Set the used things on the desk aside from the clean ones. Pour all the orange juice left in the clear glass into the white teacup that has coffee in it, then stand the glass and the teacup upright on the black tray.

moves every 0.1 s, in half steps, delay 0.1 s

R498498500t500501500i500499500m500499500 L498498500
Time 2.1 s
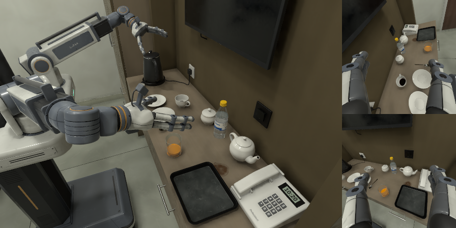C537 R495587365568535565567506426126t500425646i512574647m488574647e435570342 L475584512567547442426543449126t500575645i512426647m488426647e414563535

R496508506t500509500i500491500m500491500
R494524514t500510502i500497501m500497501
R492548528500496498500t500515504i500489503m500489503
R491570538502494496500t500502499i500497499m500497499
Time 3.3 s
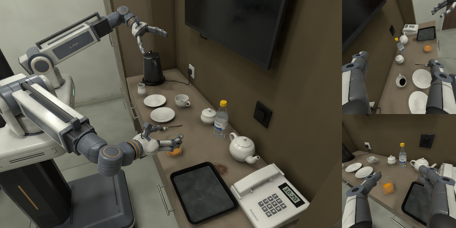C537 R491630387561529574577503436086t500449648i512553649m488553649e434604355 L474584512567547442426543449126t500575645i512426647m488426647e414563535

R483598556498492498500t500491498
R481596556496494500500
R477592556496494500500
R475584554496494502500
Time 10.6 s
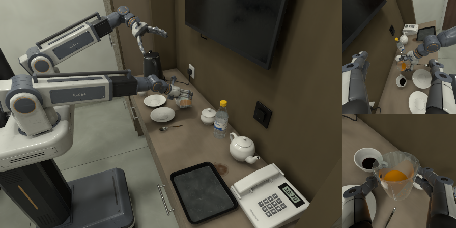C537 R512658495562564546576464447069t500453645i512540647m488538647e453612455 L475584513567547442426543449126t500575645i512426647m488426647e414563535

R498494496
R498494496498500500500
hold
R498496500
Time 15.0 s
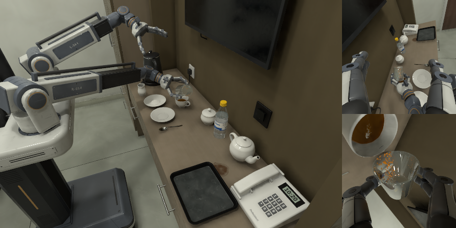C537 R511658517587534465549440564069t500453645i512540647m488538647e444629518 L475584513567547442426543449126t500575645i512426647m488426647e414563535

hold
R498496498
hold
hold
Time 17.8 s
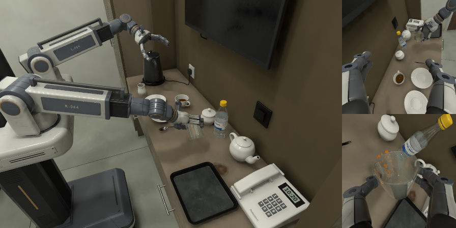C537 R520657428562568539578449464069t500453645i512540647m488538647e456609407 L478596514570550450430537438118t500568646i512433647m488433647e414570533

R512504386538502511500 L520570506494464520500t500488502i500511502m500511502
R510504386538504511500 L520568506494464518500t500506497i500496498m500496498
R510504386536504511500 L518568506492464518500t500495500i500503500m500503500
R510504386536504511500 L520568506492464520500t500508498i500493498m500493498
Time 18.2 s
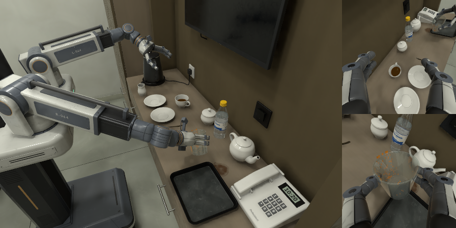C537 R522658405558560555581467451069t500453645i512540647m488538647e463614381 L483611515574557465443524421105t500561647i512439648m488439648e416578526

R510506388538502511500 L520568506494464520500t500505498
R510510388538502511500 L520570506494464520500t500506498
R512512386534502511500 L520570506494464518500i500498499m500498499
R512518386528502510500 L520568508494464518500
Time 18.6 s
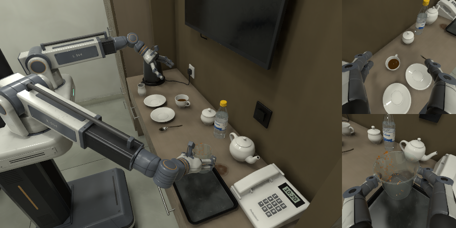C537 R524660382555548569582488444069t500453645i512540647m488538647e469622355 L488626517572566480463513408115t500566646i512434647m488434647e420586520

R510530390520502508500 L520568506494464520500
R508540400512502504500 L520568506494464520500
R507544426 L522568506494464520500
R503546454 L520570508492464518500
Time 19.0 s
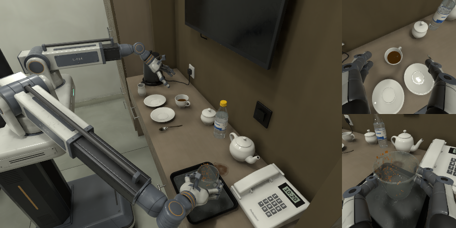C537 R526667361553540574581499442069t500453645i512540647m488538647e474632331 L493640518566575494485506401116t500567645i512434647m488434647e427593515

R500540480 L522570510492466518500
R498532492 L520570508494470516500
R498522500 L518558506496480512500
R498514500 L512542504498488506500
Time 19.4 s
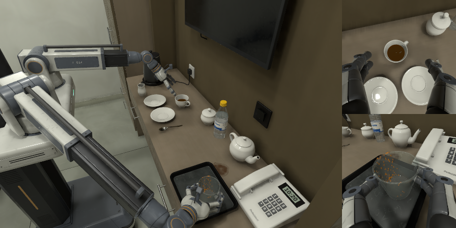C537 R527675356553541574581499442069t500453645i512540647m488538647e475640325 L497655520557582505507501400116t500567645i512434647m488434647e437602512

L504522504
R496500500
hold
hold
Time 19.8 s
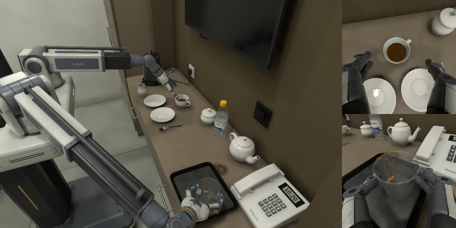C537 R527677356554541574581499442069t500453645i512540647m488538647e475642325 L499660520555583506510500401116t500567645i512434647m488434647e440606511

hold
hold
L498496502
L498494502
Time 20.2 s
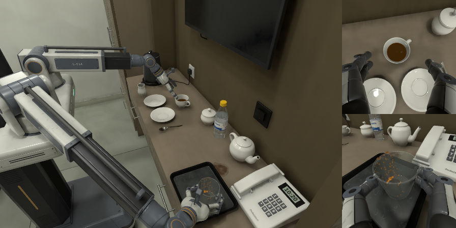C537 R527677356554541574581499442069t500453645i512540647m488538647e475642325 L499660520555583506510500401116t500567645i512434647m488434647e440606511

hold
hold
hold
hold
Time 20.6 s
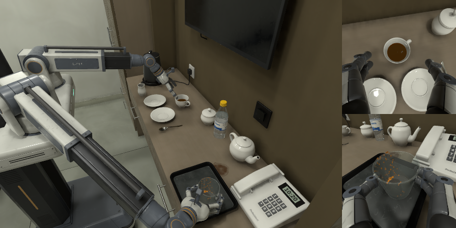C537 R527677356554541574581499442069t500453645i512540647m488538647e475642325 L499659521555583506510500401116t500567645i512434647m488434647e440606511

hold
hold
R498498502t500521497i500482497m500483497 L506512502
R498498502500500500500t500510499i500492499m500492499 L514528506
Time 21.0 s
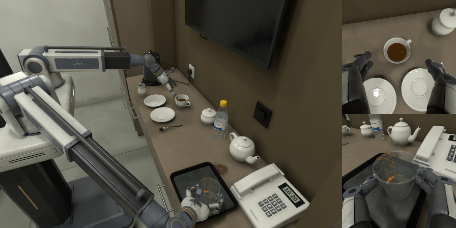C537 R527677356554541574581499442069t500453645i512540647m488538647e475642325 L499659521556583506510500401116t500567645i512434647m488434647e440606511

Rt500499500i500501500m500501500 L526548510
Rt500498500i500502500m500502500 L532558514
Rt500497500i500503500m500503500 L532558512
R498496498t500497500i500503500m500503500 L528548508t500494500i500504500m500504500
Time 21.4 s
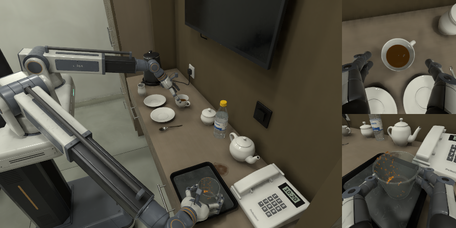C537 R527677356554541574581499442073t500451645i512542647m488540647e475642325 L504670522555583506510500401116t500567645i512434647m488434647e446613513

R492488490t500491500i500511500m500513500 L520536504t500487500i500512500m500512500
R484476478t500489500i500514500m500516500 L512524504t500488500i500512500m500512500
R471458466t500494500 L506512502t500492500i500512500m500512500
R465440457t500498500 Lt500496500i500512500m500512500
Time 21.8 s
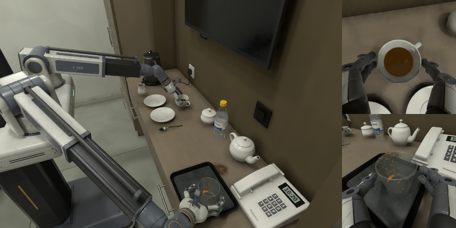C537 R525674354554541574581499442095t500442645i512554647m488553647e474640324 L509677523555583506510500401093t500555645i512445647m488445647e451620514

R463422451 Lt500497500i500512500m500512500
R465412455 L498498500t500495500i500510500m500510500
R469410462 Lt500493500i500499500m500505500
R478416472 Lt500502500i500501500m500501500
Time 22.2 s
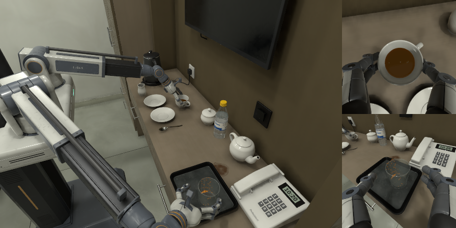C537 R518659344554541574581499441098t500442645i512557647m488557647e468628316 L509677523556583506510500401079t500552645i512455647m488457647e451621514

R486434480 Lt500496501i500506500m500505500
R490454488 Lt500488500i500514499m500511499
R494476494 Lt500482500i500515499m500515499
Lt500483499
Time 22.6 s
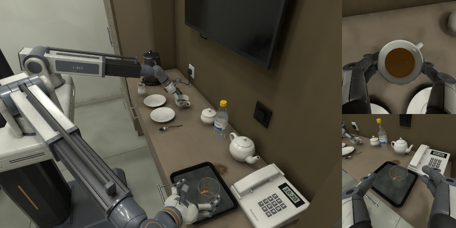C537 R515647340554541574581499442098t500442645i512557647m488557647e465617313 L509677523555583506510500401077t500551646i512456647m488457647e451621514

Lt500481499i500518498m500517498
hold
hold
hold
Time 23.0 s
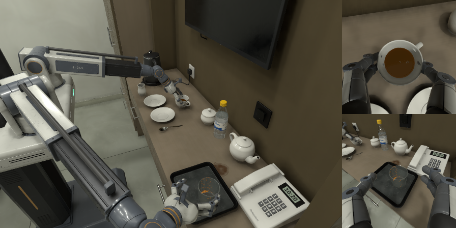C537 R515647340554541574581499442098t500442645i512557647m488557647e465616312 L509677523555583506510500401075t500549645i512456647m488457647e451621514

R498496502
R498496504
hold
hold
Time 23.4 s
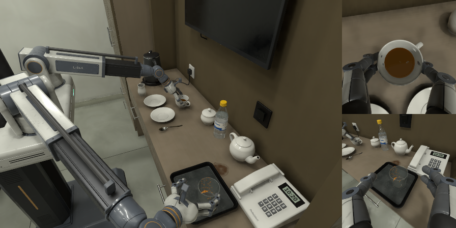C537 R515647341554541574581499442098t500442645i512557647m488557647e465616313 L509678523555583506510500401075t500549645i512456647m488458647e451621514

hold
L498484502
L498470502
L498454502
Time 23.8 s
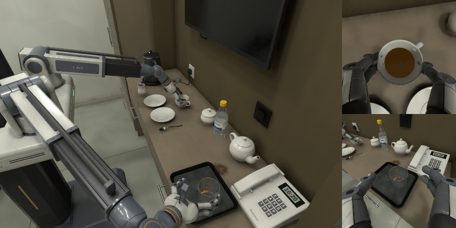C537 R515647341554541574581499442098t500442645i512557647m488557647e465616313 L509676523555583506510500401075t500549645i512456647m488458647e451621514

L496448500
L498452500
L498464500
L498478502
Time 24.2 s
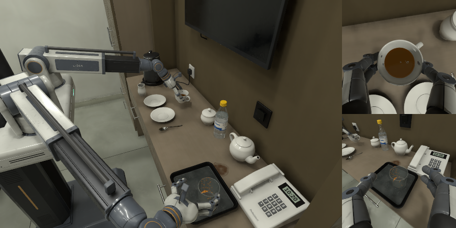C537 R515647341554541574581499442098t500442645i512557647m488557647e465616313 L509667523555583506510500401075t500549645i512456647m488458647e451613514

hold
L498496500498500498500
hold
hold
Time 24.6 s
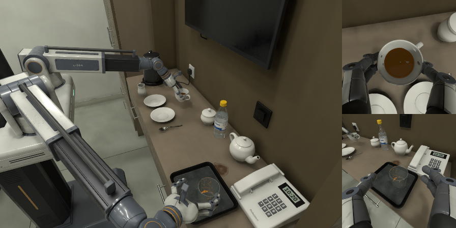C537 R515647341554541574581499442098t500442645i512557647m488557647e465616313 L509666523556583505510499401075t500549645i512456647m488458647e451612514

hold
L498492488
L498486470500502500500
L499480448502504500500
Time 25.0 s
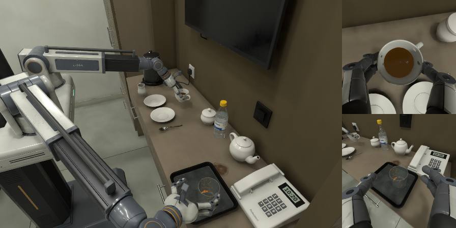C537 R515647341554541574581499442098t500442645i512557647m488557647e465616313 L509665522556583505510499401075t500549645i512456647m488458647e450611514

L499476430500506500500
L501474410500512500500
L500474396500518500500
L500476388500522500500
